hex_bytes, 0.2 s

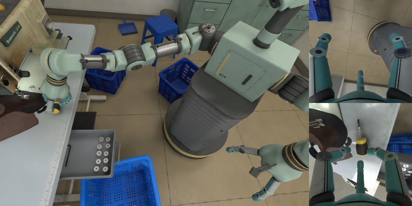R -367 579 324, -41 90 -16, 81 28 -52, 41, tips 0 -35 146, 23 13 146, -20 11 146. L 363 484 75, 0 100 0, -74 0 67, 142, tips 0 82 147, 71 -41 147, -71 -41 147. Camera 734, 8 85 52, 100 -10 0

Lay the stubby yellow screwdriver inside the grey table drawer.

8008008007FA7FE7F3AFA8008238028008008007E1817807800800800800800800000800800800800800800800800800
